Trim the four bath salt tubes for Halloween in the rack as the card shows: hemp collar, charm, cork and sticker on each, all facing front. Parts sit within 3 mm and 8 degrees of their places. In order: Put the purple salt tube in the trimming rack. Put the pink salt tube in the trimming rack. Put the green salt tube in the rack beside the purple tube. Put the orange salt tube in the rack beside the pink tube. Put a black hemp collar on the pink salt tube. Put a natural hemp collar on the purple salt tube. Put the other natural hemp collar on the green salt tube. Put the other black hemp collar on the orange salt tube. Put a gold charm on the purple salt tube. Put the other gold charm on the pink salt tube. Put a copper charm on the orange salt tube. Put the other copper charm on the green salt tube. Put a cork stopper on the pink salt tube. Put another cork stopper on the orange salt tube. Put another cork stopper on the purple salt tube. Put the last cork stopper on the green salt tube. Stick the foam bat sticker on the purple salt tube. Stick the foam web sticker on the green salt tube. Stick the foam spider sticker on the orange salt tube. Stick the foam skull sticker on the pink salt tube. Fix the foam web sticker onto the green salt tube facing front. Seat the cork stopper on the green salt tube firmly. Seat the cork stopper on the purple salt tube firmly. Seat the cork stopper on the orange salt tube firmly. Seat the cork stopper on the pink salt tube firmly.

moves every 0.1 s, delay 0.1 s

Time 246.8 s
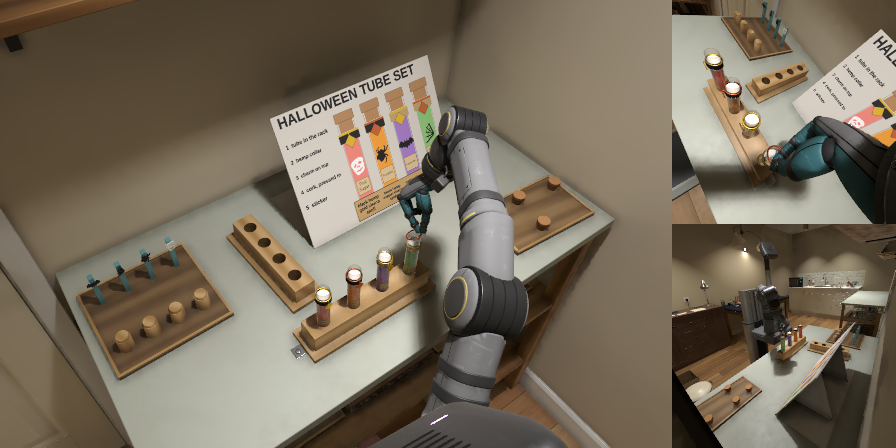C548 R547696424522590463423540551000t513534604i514543605m505538554e556654353

R503501498501500501500
R504501498502500504500
R504502498504500507500
R504503499506500510500
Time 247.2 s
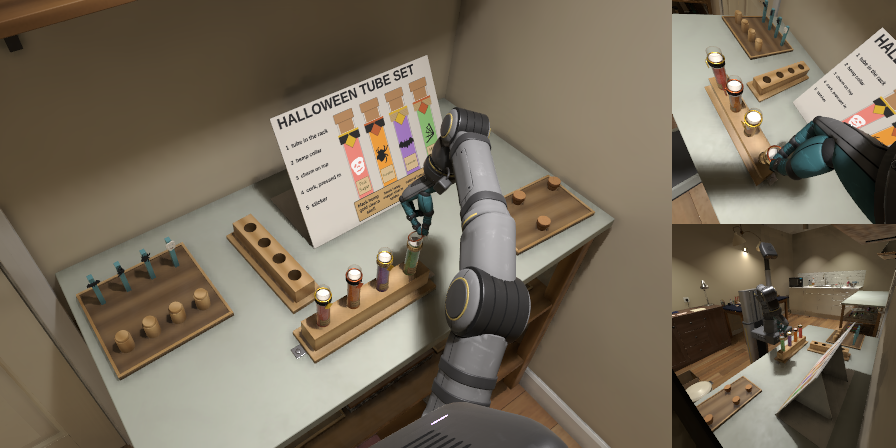C548 R548696423521590463423539551000t513534605i514543605m505538554e556653352

R504504499507500512500
R503505499507500512500
R502505499506500511500
hold
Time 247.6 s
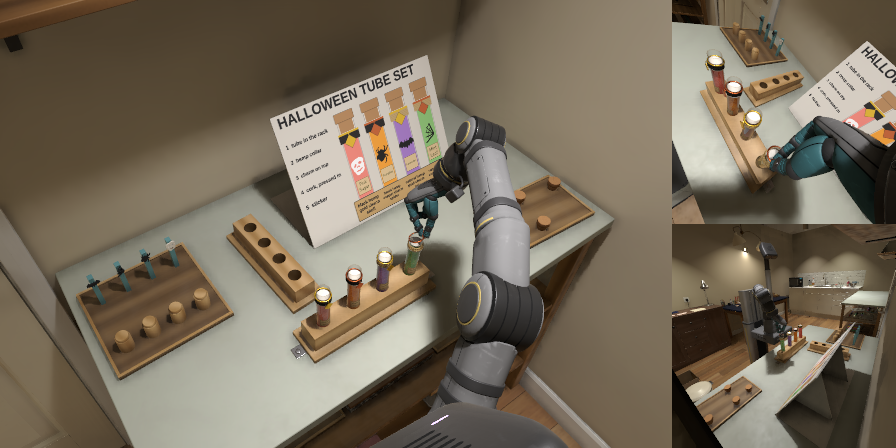C548 R548697423511594469419527553000t513534605i514543605m505538554e559652348

hold
hold
R500500500
hold
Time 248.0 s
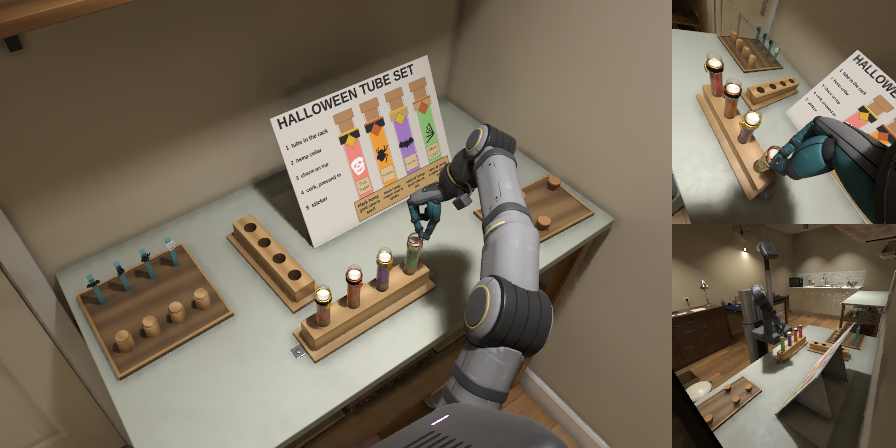C548 R548698422505596472418520553000t514534605i514543605m505538554e561651346

hold
R500500500t501504499i501496499
Rt499500500i500499500
Rt500499500i500501500
Rt500498500i500501500
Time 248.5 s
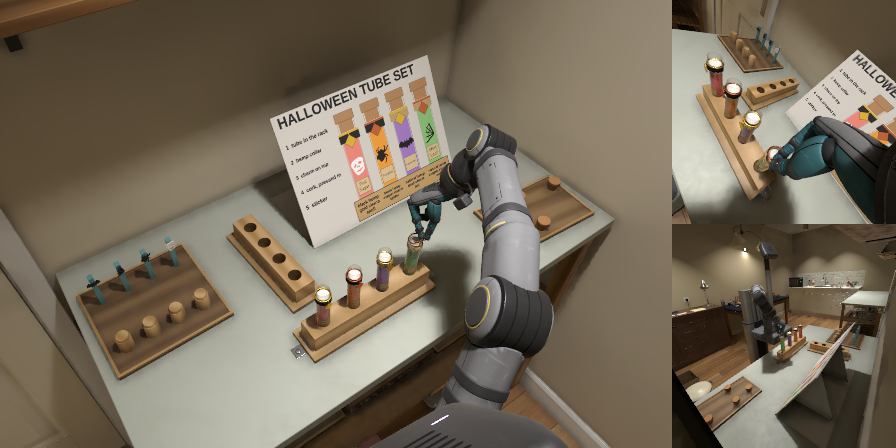C548 R549698422505596472418520553000t513534605i514544606m505538554e561651346

Rt501498500i500503500
Rt501498500i499507501
Rt500493499i498511499m500499503
Ri499511499m500499506
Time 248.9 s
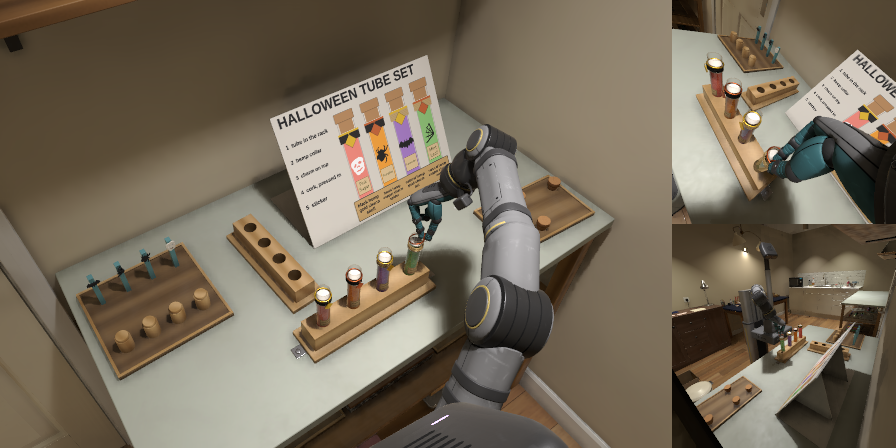C548 R549698422505596472418520553000t514530605i514545606m505538554e561651346

Rt499496500i499506499m500499506
hold
R500499500m500500503
R500497500t500501500i500499500
R500493500m500500502
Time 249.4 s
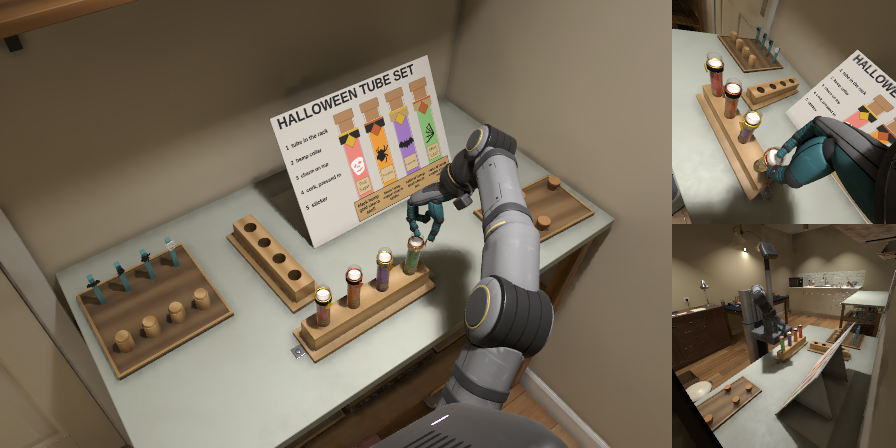C548 R549698422505596472418520553007t513525605i513554606m505536560e561651346

R500487500
R501482499
R504477497
R505478496
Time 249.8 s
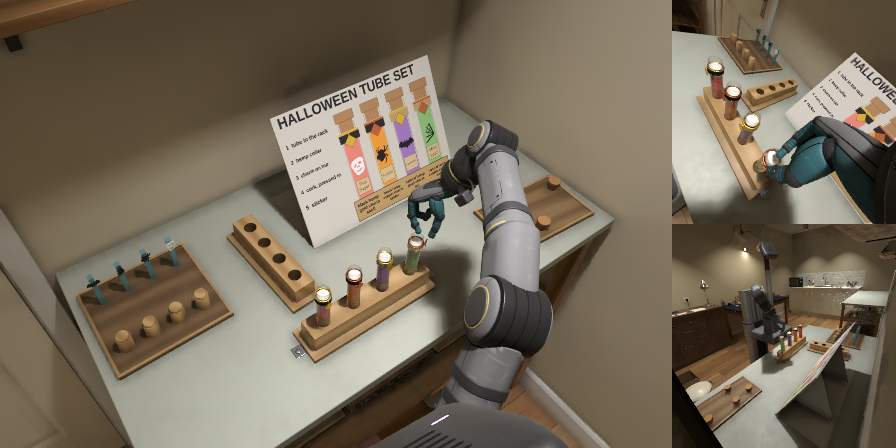C548 R549696422505596472418520553006t513526605i513553605m505536562e561651346

hold
hold
R501497500
hold
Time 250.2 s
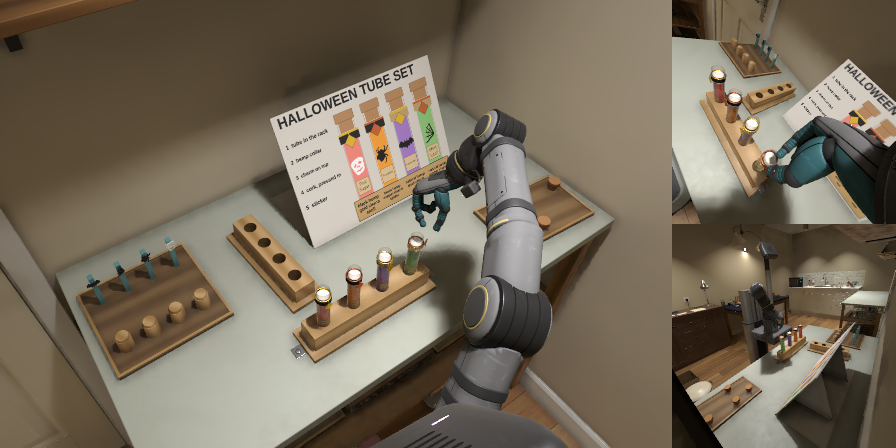C548 R550690421505596472418520554006t513526605i513553605m505536562e560651346

hold
hold
Rt500499500i500502500
Rt499492501i499511502
Rt499479501i499524501
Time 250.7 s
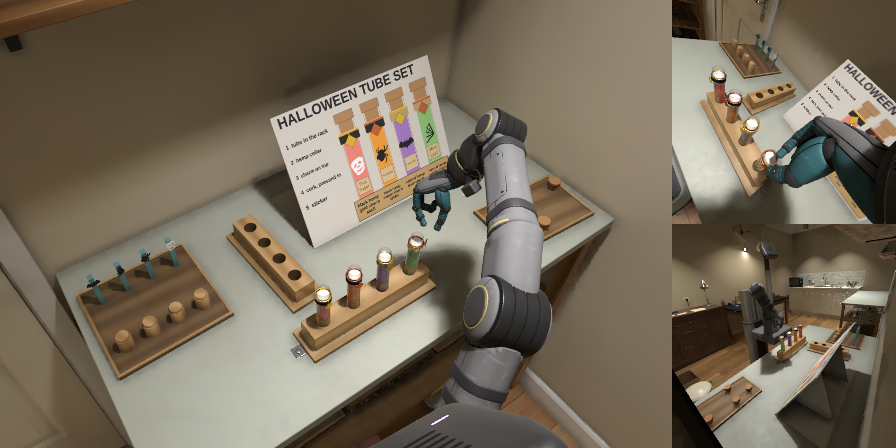C548 R550690421505596472418520553006t513526605i513553605m505536562e560651346

Rt500470500i499528500
Rt501471498i501526497
Rt501480497
hold
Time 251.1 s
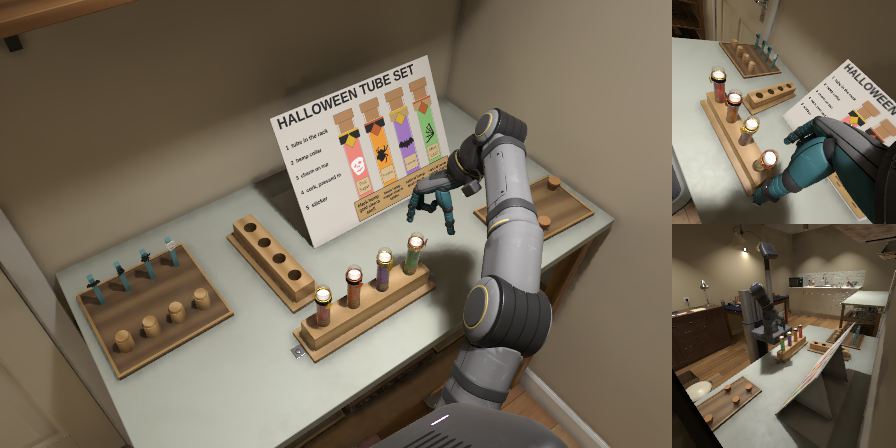C548 R550690421505596472418520553047t512499606i512581606m505536562e560651346

hold
hold
R502500499502503505500t500506501i500495501
R505501497504506511500t500510499i500490498
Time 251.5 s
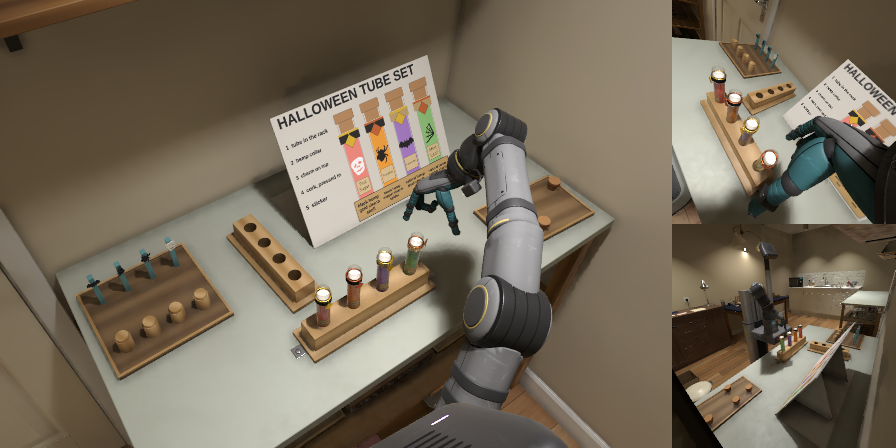C548 R550690421505596472418520553060t513490603i513588604m505536562e560651346

R508502494507510519500t500512494i500488494
R510502493509513525500t500513488i500487486e519492470
R512503492511515528500t500511488i500489489
R513503493511517530500t500512491i500490492
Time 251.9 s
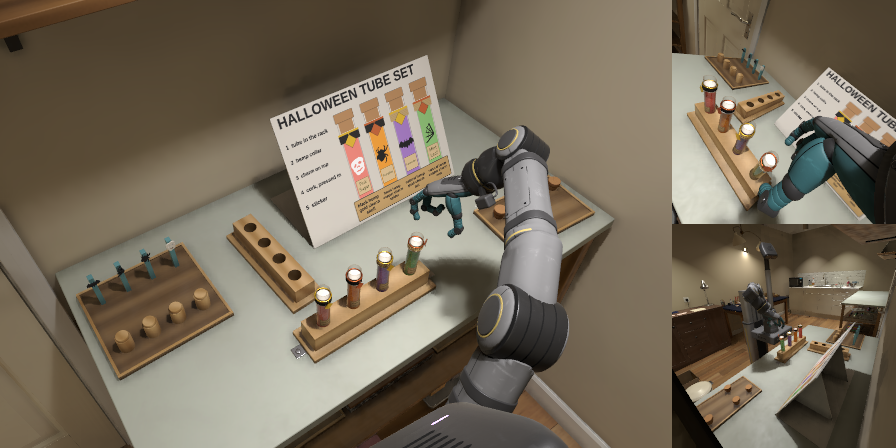C548 R552691420485597479422501562036t513505597i513572596m505536562e563649341

R513504492511517530500t501511496i501490498
R512505492511517531500t501510498i501495499
R513505491511516531500t501505499i501495500
R512505491511516531500t500501500i500495500
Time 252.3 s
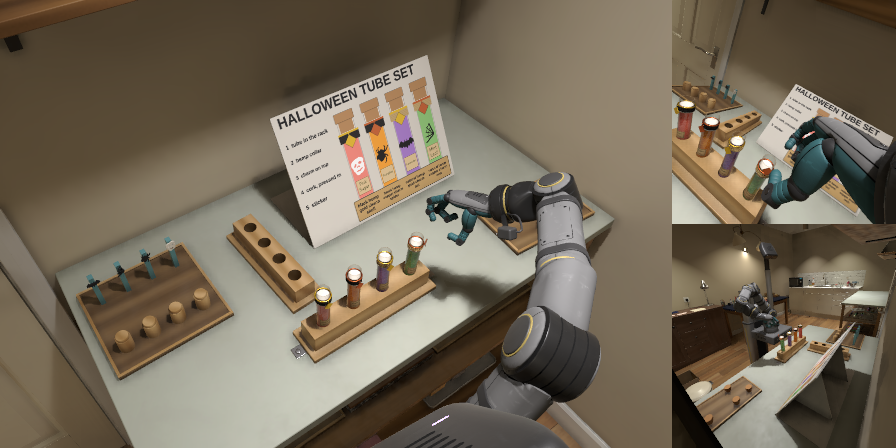C548 R554691418457590493435474572020t514516591i514562591m505536562e569647331

R511506492511516530500
R509508493511517530500t499500500i500497500
R507510495511517530500t500503500
R505512497511517531500t500501500
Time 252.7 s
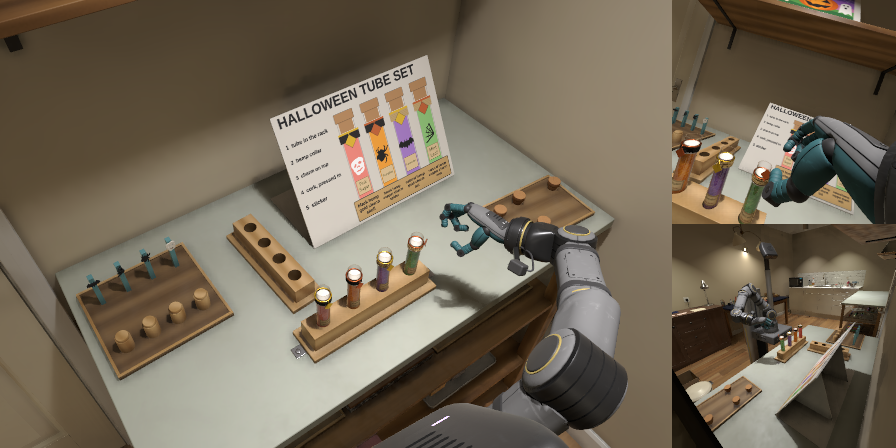C548 R557693416428568514464446576016t514518591i514557591m505536562e574648324

R502514499512516531500t500502499i500497499m500500499
R498516501512516531500t500501500i500500501m500500501
R495518502511516530500i500498500m500501500
R492520504511516530500t501501500i500501500m500500501
